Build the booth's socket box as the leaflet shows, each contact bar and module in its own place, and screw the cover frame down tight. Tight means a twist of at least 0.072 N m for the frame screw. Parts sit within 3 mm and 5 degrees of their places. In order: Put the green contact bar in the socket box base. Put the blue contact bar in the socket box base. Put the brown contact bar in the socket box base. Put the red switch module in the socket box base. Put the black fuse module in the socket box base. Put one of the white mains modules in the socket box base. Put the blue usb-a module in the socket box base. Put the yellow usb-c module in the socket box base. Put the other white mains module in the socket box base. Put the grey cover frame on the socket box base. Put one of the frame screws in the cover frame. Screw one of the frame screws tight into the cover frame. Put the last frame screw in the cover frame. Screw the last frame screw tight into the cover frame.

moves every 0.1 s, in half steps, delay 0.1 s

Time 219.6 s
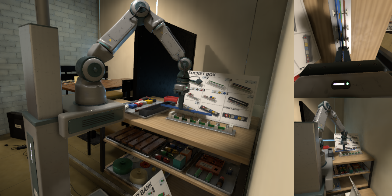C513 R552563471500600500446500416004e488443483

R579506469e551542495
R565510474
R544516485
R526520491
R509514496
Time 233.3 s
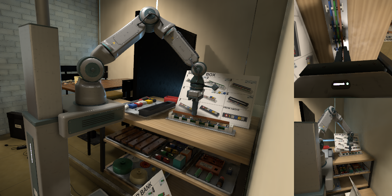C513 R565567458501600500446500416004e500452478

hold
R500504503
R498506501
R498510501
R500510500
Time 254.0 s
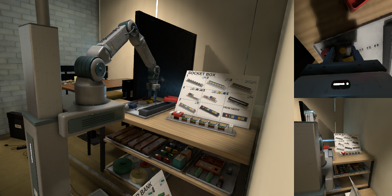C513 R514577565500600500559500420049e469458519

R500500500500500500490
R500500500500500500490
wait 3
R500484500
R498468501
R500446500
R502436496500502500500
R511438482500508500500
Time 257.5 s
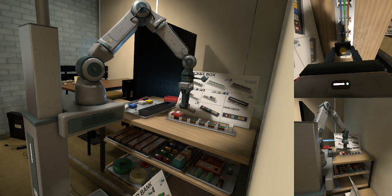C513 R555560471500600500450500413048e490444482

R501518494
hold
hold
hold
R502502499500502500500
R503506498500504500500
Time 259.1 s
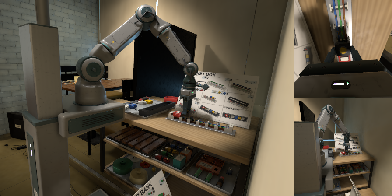C513 R557569467500600500445500417048e496449482

R500512500
R499512498
R500510497
R502512499
R500512500
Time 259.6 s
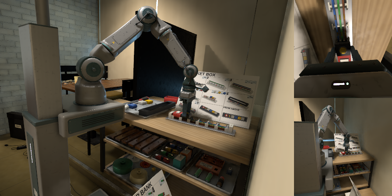C513 R557572467500600500445500417048e497450482

R500512500
R500500500
hold
hold
hold
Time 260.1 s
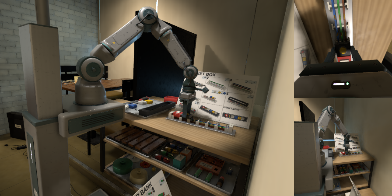C513 R557573467500600500445500417048e498451482

hold
hold
R500500500500500500514
R500500500500502500507
hold
R500500500500500500500
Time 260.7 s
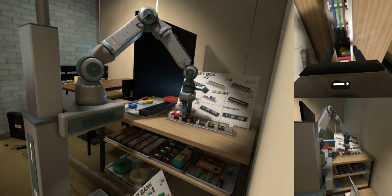C513 R557573467500600500444500417056e498451482

hold
hold
R500484500
R500468500
R498452504500498500500
R493448510500496500500
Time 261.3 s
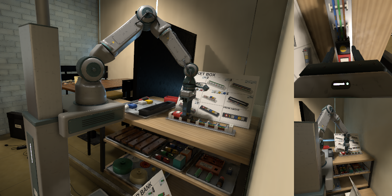C513 R557570467500600500445500417055e496449482

R480452527500488500500
R465466543500480500500
R450482557500472500500
R443494565500468500503
R442500566500464500500
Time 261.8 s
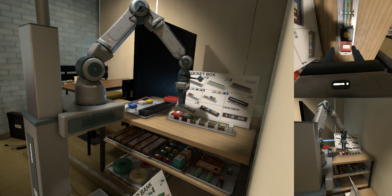C513 R550560476500600500458500409055e487442483

R443502567501464502500
R446502568500464503500
R444502569500466500500
R441502569500466500500
R441500569500466500500
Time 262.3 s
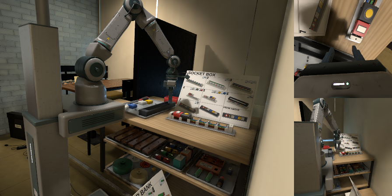C513 R536560494500600500488500401058e477437486

R446500568500466500500
R446502568500466500500
R445502566500464500500
R445500566500464500500
R445500566501466502500
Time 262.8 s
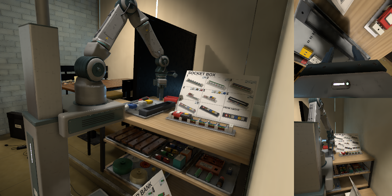C513 R522561511500600500518500402058e469435490

R444502569501466502500
R444500569500466500500
R444498569500466500500
R444498569500466500500
R445500566500464500500
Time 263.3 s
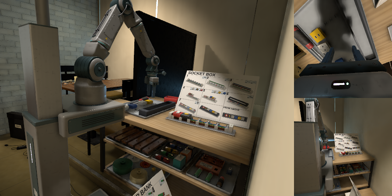C513 R508561528500600500546500411058e463435494

R443504565500466500500
R447510559501468502500e479512528
R460524547501476502500e488518531
R475536531500484500500e501520532
R489540516
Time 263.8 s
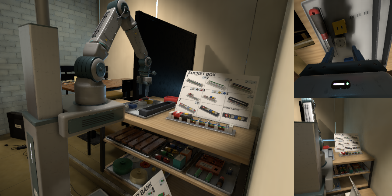C513 R496564542500600500568500426058e458437500

R496536505
R500522500
hold
R502500499
hold
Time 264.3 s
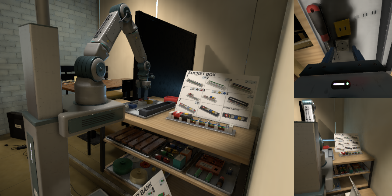C513 R495570544500600500569500428058e460441505

hold
R500508503
R501516504500498500500
R502522506
R501522504
R498522501
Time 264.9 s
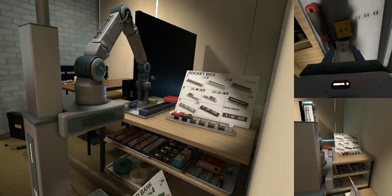C513 R496573544500600500569500428058e461442506

R498518501
R498514501
R500510500
hold
hold
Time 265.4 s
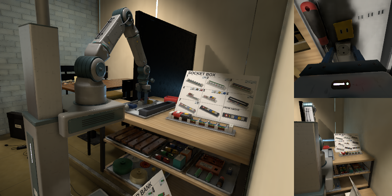C513 R495577545500600500569500428058e462445509

hold
R500500500500500500460
R500500500500500500460
R500500500500500500460
R500500500500500500490
R500500500500500500490
R500500500500500500490
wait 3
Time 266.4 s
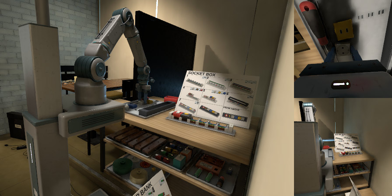C513 R495577545500600500569500428048e462445509

hold
R501484502
R501466502
R500444500
R500436493500502500500
R513438480500508500500
R528452464500516500500
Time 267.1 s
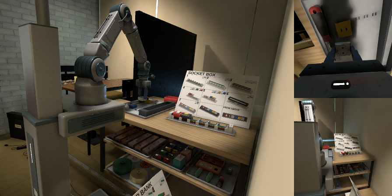C513 R495568544500600500569500428048e459440504

R547472445498526501500
R557490433498532501500
R564500425500534500500
R567500425500532500500
R565498427500534500500
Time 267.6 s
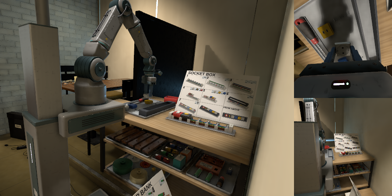C513 R506561531500600500552500415048e462435496

R565498429500534500500
R566498428499534498500
R567498425500534500500
R567500425500534500500
R565500427500534500500
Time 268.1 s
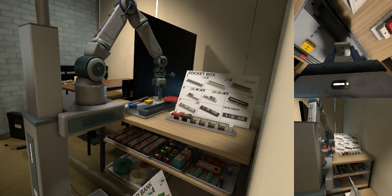C513 R523561512500600500525500403048e470435490

R565500427499532498500
R565500427499534498500
R565500427500534500500e536516491
R563498428500534500500
R562498429500532500500
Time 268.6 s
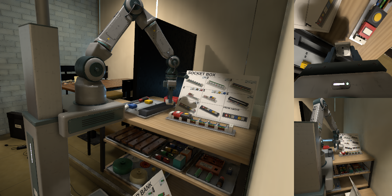C513 R539561494500600500496500400048e479438486

R563496431500534500500
R563498428500534500500
R564498425499534498500
R563498423499534498500
R561498427500532500500
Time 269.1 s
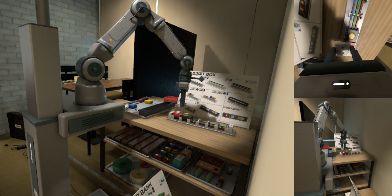C513 R554560476500600500467500406048e489443482

R555506437500528500500
R545516449500522500500
R527524470499514498500
R512526486
R502518496500502500500
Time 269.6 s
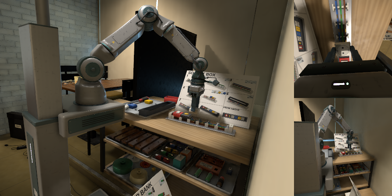C513 R566563461499600500447500415048e499450478

hold
hold
hold
hold
hold
R501502502
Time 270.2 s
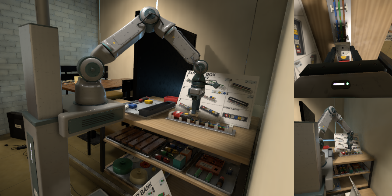C513 R567565461499600500446500416048e500452478

R501506502
R501510502
R500512500
R500512500
R500512500
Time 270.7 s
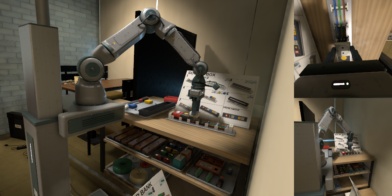C513 R567567461499600500446500416048e501453478

R501510502
R500510500
R500510500
R500510500
R500510500
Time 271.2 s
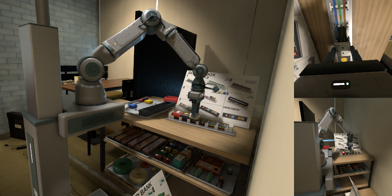C513 R567570461499600500446500416048e503454478

R500510500
R498510501
R500510500
R500512500
R500512500
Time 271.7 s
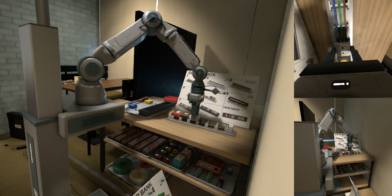C513 R567572461499600500446500416048e504455479

R500500500
hold
hold
hold
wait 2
R500500500500500500514
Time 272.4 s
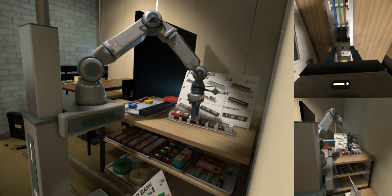C513 R567573461499600500446500416048e504456478

R500500500500500500507
hold
R500498500
hold
hold
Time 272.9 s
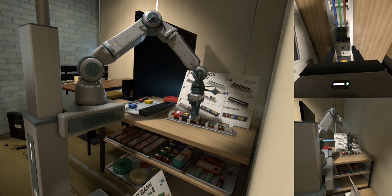C513 R567573461499600500446500416055e504456478

hold
R500484500
R500468500
R495450504500498500500
R486444508500494500500
R470452520500486500500
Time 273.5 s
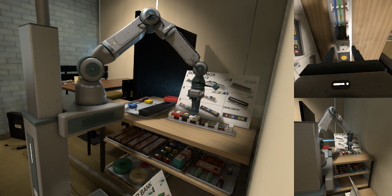C513 R567565461500600500447500415055e501452478

R450470530500476500500
R432488543500468500500
R423498547500464500503
R417500549500462500500
R420500550500462500500
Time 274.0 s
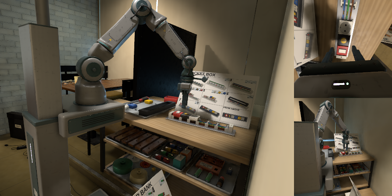C513 R552560470500600500469500405058e490442479

R423498550500464500500
R424500552501464502500
R424502552500462503500
R421504551498462501500
R422502553500462500500
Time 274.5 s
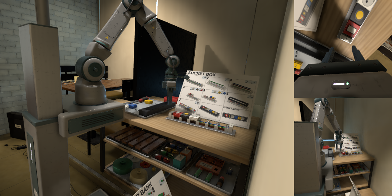C513 R533560483500600500501500400058e477435479

R422500553500464500500
R423502550500464500500
R424502552500464500500
R424502552501462502500
R424500552501462502500
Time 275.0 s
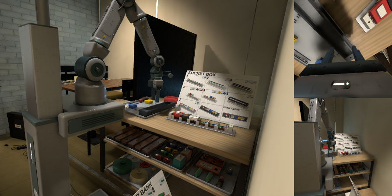C513 R513561497501600500533500405058e467430480

R421500548500462500500
R420500550500464500500
R420502550500464500500
R421504548500464500500
R421506548500462500500
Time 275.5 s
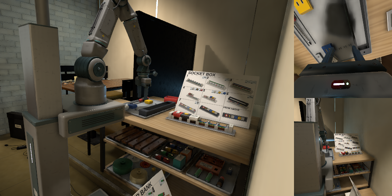C513 R494561509501600500561500421058e458427481

R423510544500466503500
R442522536501474502500
R463534525500482500500
R482540513500490500500
R494538505
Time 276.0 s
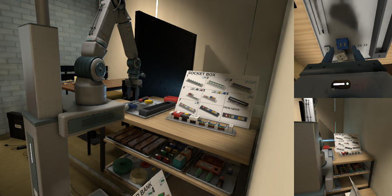C513 R480566518501600500578499438058e453429487

R502524499
hold
hold
hold
R502506499
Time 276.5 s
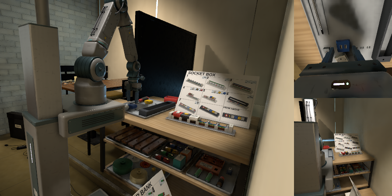C513 R479570519500600500578500438058e456431491

R502512499
R502518499
R500520500
R501520502
R500518500
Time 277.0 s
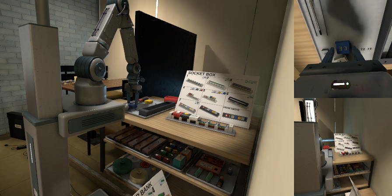C513 R480574519500600500578500438058e458433494

R503514500
R502510499
hold
hold
hold
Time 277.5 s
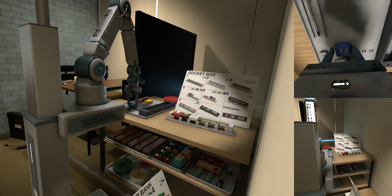C513 R480577519500600500578500438058e460435496

R500500500500500500460
R500500500500500500460
R500500500500500500460
R500500500500500500490
R500500500500500500490
R500500500500500500490
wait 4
R500484500
R498468501
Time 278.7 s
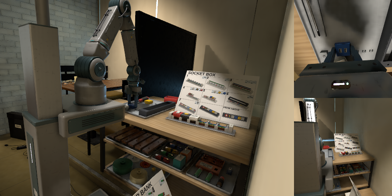C513 R480577519500600500578500438048e460435496

R497446500
R502436496
R519440488500492500500
R536454478498484501500
R557476465498474501500
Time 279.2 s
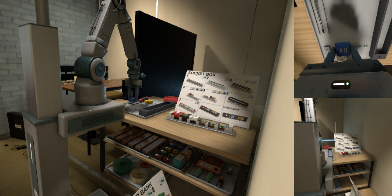C513 R481565518500600500579500439048e454428486

R568490457500468500500
R571498452500464500500e534502482
R573498454500464500500
R573498454500464500500
R574500452500464500500
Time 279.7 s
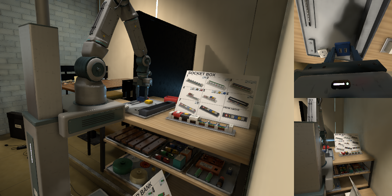C513 R497561507500600500593500463048e461427479

R574500452499464498500
R575498454499464498500
R574496452500464500500
R573494451500464500500
R573496454502464499500
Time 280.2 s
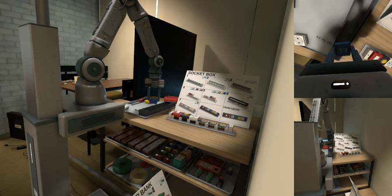C513 R515561496500600500600500493048e471429473

R574498455500464497500
R573500454500464500500
R573500451500464500500
R571500452500464500500
R573500454499464498500
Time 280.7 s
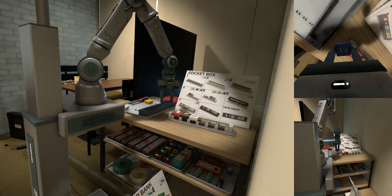C513 R531560485500600500598500522048e482433465

R573500454499464498500
R573500454500464497500
R574498452502464499500
R576498451500464500500
R574500452500464500500
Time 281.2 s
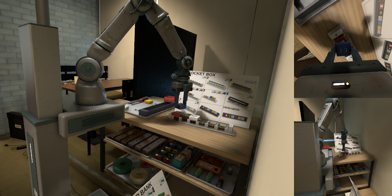C513 R551560471500600500584500554048e492438457

R571502452500464500500
R570502453500466500500
R571502455499466498500
R561506462500470497500
R549512469502476499500
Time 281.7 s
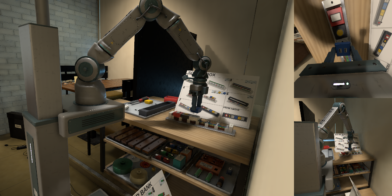C513 R570561459500600500564500577048e502447448

R528520481500486500500
R516526491500492500500
R504518499
hold
R498500501
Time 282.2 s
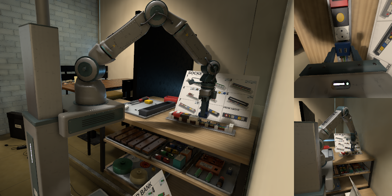C513 R577565455500600500554500584048e507453444

hold
hold
hold
R500500500
R502504499e502502509
R502508499e504504509
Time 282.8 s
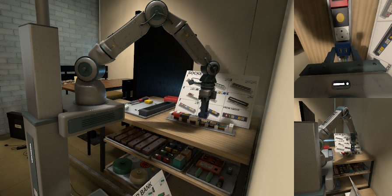C513 R577565455500600500554500584048e507453444

R502510499e504506505
R500512500e504506499
R500512500
R501512502
R501512502
